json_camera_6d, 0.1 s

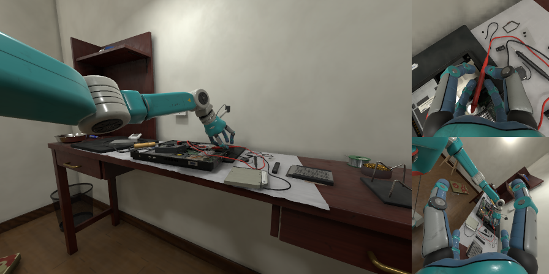R 273 -179 143, -93 16 34, 32 -13 94, 126, tips 0 -73 123, 72 0 123, 0 72 123, -72 0 123. L 83 26 642, 54 70 46, 83 -36 -42, 26, tips 0 19 124, 21 0 123, 0 -20 124, -19 0 123. Camera 897, 0 -99 -16
{"right": {"position": [0.273, -0.179, 0.143], "rotation": [-0.194, -0.978, -0.070, 0.323, -0.132, 0.937], "gripper": 0.126, "thumb": [0.000, -0.073, 0.123], "index": [0.072, 0.000, 0.123], "middle": [0.000, 0.072, 0.123], "ring": [-0.072, 0.000, 0.123]}, "left": {"position": [0.083, 0.026, 0.642], "rotation": [0.128, -0.615, 0.778, 0.830, -0.363, -0.424], "gripper": 0.026, "thumb": [0.000, 0.019, 0.124], "index": [0.021, 0.000, 0.123], "middle": [0.000, -0.020, 0.124], "ring": [-0.019, 0.000, 0.123]}}

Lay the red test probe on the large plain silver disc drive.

{"right": {"position": [0.273, -0.178, 0.144], "rotation": [-0.195, -0.978, -0.071, 0.323, -0.132, 0.937], "gripper": 0.126, "thumb": [0.000, -0.073, 0.123], "index": [0.072, 0.000, 0.123], "middle": [0.000, 0.072, 0.123], "ring": [-0.072, 0.000, 0.123]}, "left": {"position": [0.083, 0.029, 0.644], "rotation": [0.128, -0.616, 0.777, 0.830, -0.362, -0.424], "gripper": 0.016, "thumb": [0.000, 0.013, 0.124], "index": [0.015, 0.000, 0.123], "middle": [0.000, -0.014, 0.124], "ring": [-0.014, 0.000, 0.123]}}
